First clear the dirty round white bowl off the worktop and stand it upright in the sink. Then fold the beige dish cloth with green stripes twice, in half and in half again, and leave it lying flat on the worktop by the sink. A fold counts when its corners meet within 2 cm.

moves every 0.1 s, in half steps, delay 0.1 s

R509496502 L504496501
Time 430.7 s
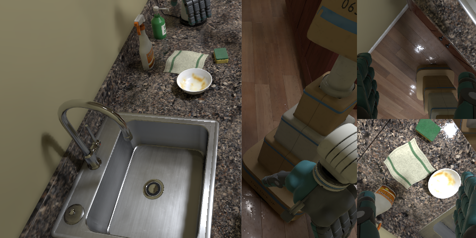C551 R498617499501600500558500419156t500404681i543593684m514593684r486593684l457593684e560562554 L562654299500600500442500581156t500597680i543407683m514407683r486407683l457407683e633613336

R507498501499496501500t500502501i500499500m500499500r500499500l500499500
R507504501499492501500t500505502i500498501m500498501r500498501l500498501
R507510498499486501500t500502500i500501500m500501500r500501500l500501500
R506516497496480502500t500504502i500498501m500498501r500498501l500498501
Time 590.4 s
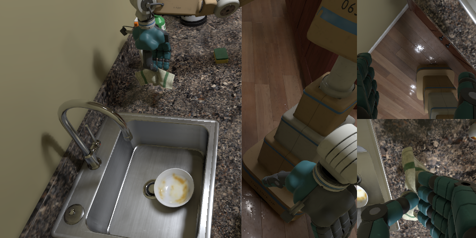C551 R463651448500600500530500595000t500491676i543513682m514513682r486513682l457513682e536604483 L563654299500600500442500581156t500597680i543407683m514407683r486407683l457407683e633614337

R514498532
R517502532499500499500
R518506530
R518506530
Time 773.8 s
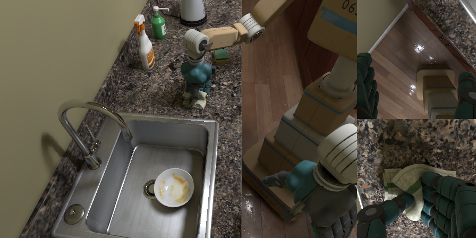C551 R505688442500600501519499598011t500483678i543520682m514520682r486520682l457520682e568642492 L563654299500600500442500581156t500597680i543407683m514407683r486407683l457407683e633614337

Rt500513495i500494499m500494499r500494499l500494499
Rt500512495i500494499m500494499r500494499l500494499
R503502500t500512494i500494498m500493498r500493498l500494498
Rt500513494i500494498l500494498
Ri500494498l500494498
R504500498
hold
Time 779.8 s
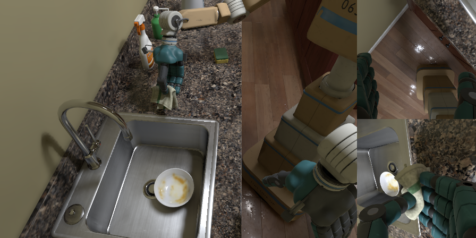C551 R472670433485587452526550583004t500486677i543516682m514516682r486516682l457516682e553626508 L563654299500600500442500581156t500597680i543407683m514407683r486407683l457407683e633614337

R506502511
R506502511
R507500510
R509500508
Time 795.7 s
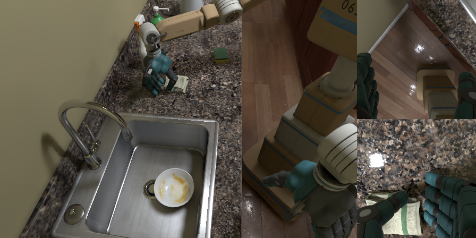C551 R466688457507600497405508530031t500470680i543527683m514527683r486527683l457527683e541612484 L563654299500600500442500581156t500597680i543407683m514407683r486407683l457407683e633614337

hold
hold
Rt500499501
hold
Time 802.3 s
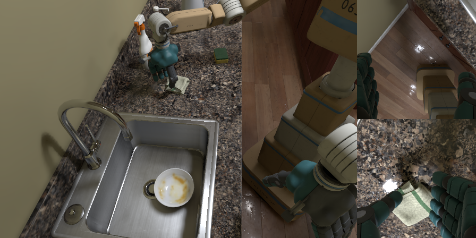C551 R472680461499600501454499589055t500459681i543540684m514540684r486540684l457540684e547621497 L563654299500600500442500581156t500597680i543407683m514407683r486407683l457407683e633614337

R510494507500530500500t500493500i500506500m500506500r500506500l500506500
R512496505500530500500t500498500i500501500m500501500r500501500l500501500
R513496507501532501500t500493500i500506500m500506500r500506500l500506500
R510496509500532500500t500498500i500501500m500501500r500501500l500501500
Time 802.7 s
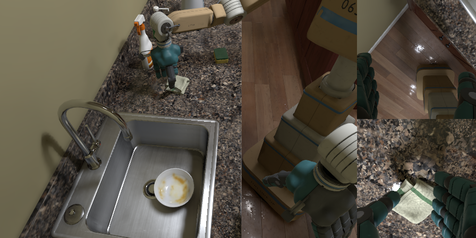C551 R474680462500600501476499597063t500454681i543543684m514543684r486543684l457543684e548622499 L563654300500600500442500581156t500597680i543407683m514407683r486407683l457407683e633614337

R509496508500530500500t500493500i500506500m500506500r500506500l500506500
R509496508500530500500t500498500i500501500m500501500r500501500l500501500
R512498508500532500500t500493500i500506500m500506500r500506500l500506500
R510498509500532500500t500498500i500501500m500501500r500501500l500501500
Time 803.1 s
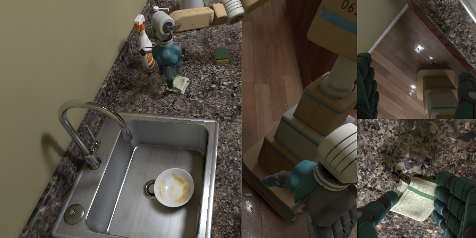C551 R475680464500600501500499600071t500450681i543547684m514547684r486547684l457547684e549623501 L563654299500600500442500581156t500597680i543407683m514407683r486407683l457407683e633614337

R510498509500530500500t500493500i500506500m500506500r500506500l500506500
R509498508500530500500t500498500i500501500m500501500r500501500l500501500
R509500505499530501500t500493500i500507500m500507500r500507500l500507500
R507502504499530501500t500498500i500502500m500502500r500502500l500502500
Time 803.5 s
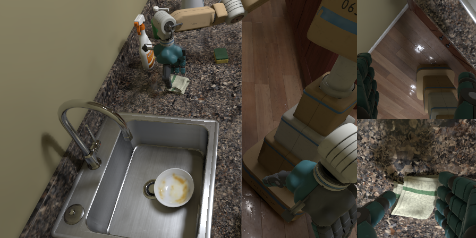C551 R476680465500600501524499597079t500446681i543551684m514551684r486551684l457551684e550624503 L563654300500600500442500581156t500597680i543407683m514407683r486407683l457407683e633614337

R507504504500528500500t500493500i500507500m500507500r500507500l500507500
R504504501500524500500t500489500i500510500m500510500r500510500l500510500
R504508498500514500500t500484500i500515500m500515500r500515500l500515500
R504516498t500483500i500516500m500516500r500516500l500516500
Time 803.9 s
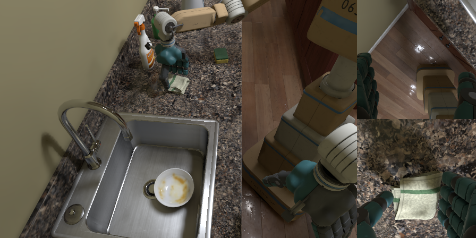C551 R477682466500600501543499590095t500439681i543560684m514560684r486560684l457560684e551624504 L563654300500600500442500581156t500597680i543407683m514407683r486407683l457407683e633614337

R506516500
R504512501
R503508500t500496499
R503508500
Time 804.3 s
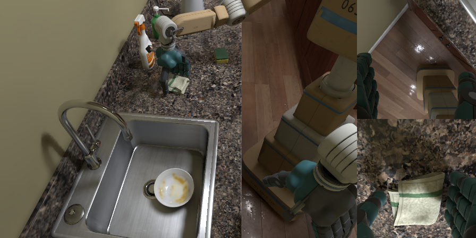C551 R477686466500600501543499590121t500426681i543573684m514573684r486573684l457573684e552625503 L563654299500600500442500581156t500597680i543407683m514407683r486407683l457407683e633614337

R504504498
R504502498
hold
hold
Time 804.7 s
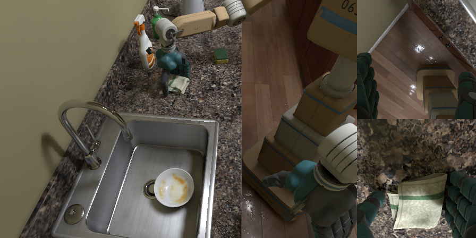C551 R477688466500600501543499590123t500424680i543573684m514573684r486573684l457573684e552626502 L563654299500600500442500581156t500597680i543407683m514407683r486407683l457407683e633614337

hold
R504496501t500501500i500501500m500501500r500501500l500501500
Rt500504501i500499500m500499500r500499500l500499500
R504498501t500502500
Rt500505500i500496500m500496500r500496500l500496500
hold
R504496501t500504500i500496500m500496500r500496500l500496500
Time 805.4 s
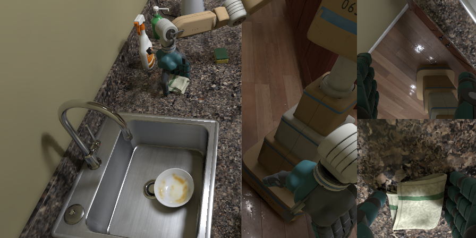C551 R477689466500600501543499590119t500427681i543572684m514572684r486572684l457572684e552626503 L563654299500600500442500581156t500597680i543407683m514407683r486407683l457407683e633614337

R504496501500502500500t500504500i500496500m500496500r500496500l500496500
R503496503t500505500i500496500m500496500r500496500l500496500
R504496504i500496500m500496500r500496500l500496500
Rt500505500i500496500m500496500r500496500l500496500
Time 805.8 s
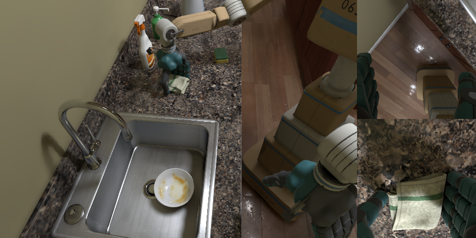C551 R477689466500600501544499590111t500431680i543567684m514567684r486567684l457567684e552626503 L563654299500600500442500581156t500597680i543407683m514407683r486407683l457407683e633614337

R504496504501500499500i500496500m500496500r500496500l500496500
R504496504t500504500i500496500m500496500r500496500l500496500
R506496503t500501500i500501500m500501500r500501500l500501500
Rt500506500i500499500m500499500r500499500l500499500
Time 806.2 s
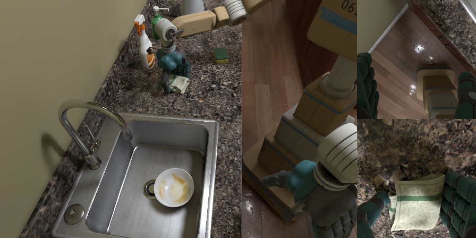C551 R477689467501600501544498590102t500435680i543563684m514563684r486563684l457563684e552626503 L563654300500600500442500581156t500597680i543407683m514407683r486407683l457407683e633614337

R504494504t500513500i500496500m500496500r500496500l500496500
R506494505t500515500i500494500m500494500r500494500l500494500
Rt500519499i500491500m500491500r500491500l500491500
R506496503t500512499i500492500m500492500r500492500l500492500
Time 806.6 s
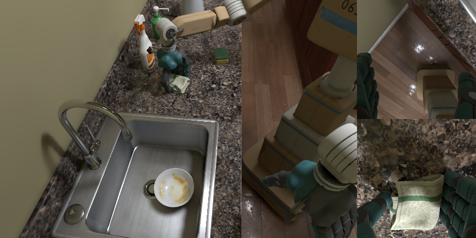C551 R478689468501600502544498590088t500445680i543559684m514559684r486559684l457559684e553626504 L563654300500600500442500581156t500597680i543407683m514407683r486407683l457407683e633614337

R504496504t500507500i500493500m500493500r500493500l500493500
R504496504501502501500t500503500i500494500m500494500r500494500l500494500
R504496504t500499501i500497500m500497500r500497500l500497500
R504496504t500495501
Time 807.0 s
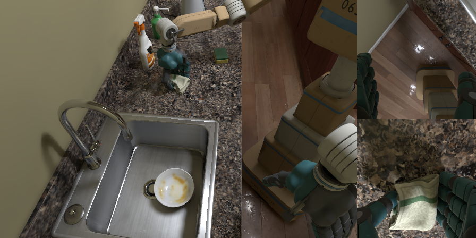C551 R478689468501600502544498590071t500454680i543551684m514551684r486551684l457551684e553626504 L563654300500600500442500581156t500597680i543407683m514407683r486407683l457407683e633614337

R504496504t500491501i500502500m500502500r500502500l500502500
R504498504t500491500
R504498501t500491500
Rt500492500
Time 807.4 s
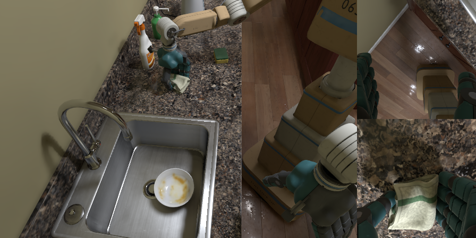C551 R478689469501600502544498590077t500449681i543551684m514551684r486551684l457551684e553626505 L563654299500600500442500581156t500597680i543407683m514407683r486407683l457407683e633614337

Rt500493500i500501500m500501500r500501500l500501500
hold
hold
hold
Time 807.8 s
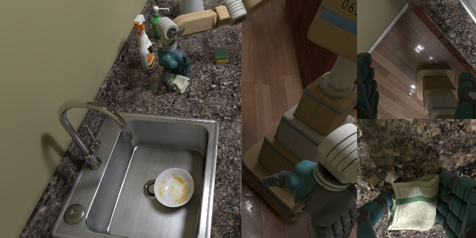C551 R478689469501600502544498590084t500442681i543552684m514552684r486552684l457552684e553626505 L563654299500600500442500581156t500597680i543407683m514407683r486407683l457407683e633614337

R504496498t500496500i500502500m500502500r500502500l500502500
R503494497500500500500t500494499i500504500m500504500r500504500l500504500
R501492496t500494499i500504500m500504500r500504500l500504500
R501492496t500497500i500504500m500504500r500504500l500504500
R503492497i500504500m500504500r500504500l500504500
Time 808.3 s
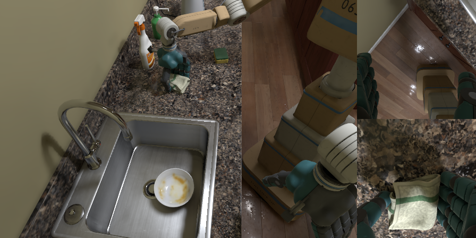C551 R478688468501600502544498590092t500438680i543555684m514555684r486555684l457555684e553626505 L563654300500600500442500581156t500597680i543407683m514407683r486407683l457407683e633614337

R503494497500498500500i500504500m500504500r500504500l500504500
R503494497t500498501i500505500m500505500r500505500l500505500
R501494496t500498500
R501494496t500496500i500505500m500505500r500505500l500505500
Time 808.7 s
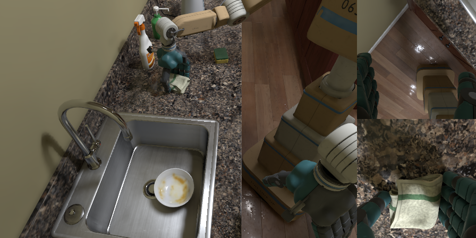C551 R478688468501600502543498590098t500436680i543560684m514560684r486560684l457560684e552626504 L563654300500600500442500581156t500597680i543407683m514407683r486407683l457407683e633614337

R501494496t500497500
R503494497t500494500i500506500m500506500r500506500l500506500
R503490497t500497500i500503500m500503500r500503500l500503500
R501486496499498501500t500493500i500506500m500506500r500506500l500506500
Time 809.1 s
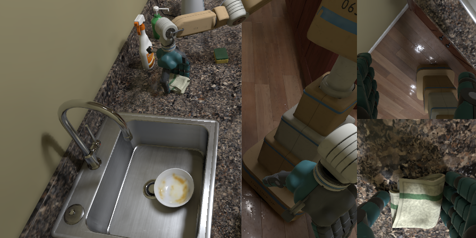C551 R478688467501600502544498590108t500432681i543566684m514566684r486566684l457566684e552626503 L563654299500600500442500581156t500597680i543407683m514407683r486407683l457407683e633614337

R500482497t500496500i500503500m500503500r500503500l500503500
R501480499t500495500i500504500m500504500r500504500l500504500
R504478498
R506474500
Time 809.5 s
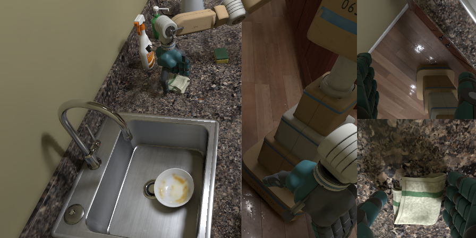C551 R477685466500600501543499590115t500428681i543569684m514569684r486569684l457569684e552625503 L563654300500600500442500581156t500597680i543407683m514407683r486407683l457407683e633614337

R506472500t500499500
R503478500
R501484501
R501488501
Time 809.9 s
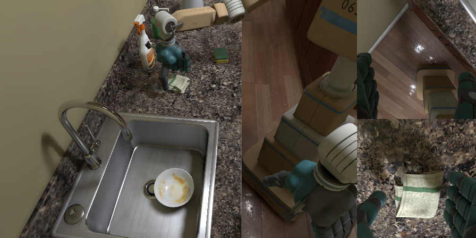C551 R477681466500600501543499590118t500427681i543570684m514570684r486570684l457570684e551624504 L563654300500600500442500581156t500597680i543407683m514407683r486407683l457407683e633614337

hold
hold
hold
R503496500500506500500i500501500m500501500r500501500l500501500
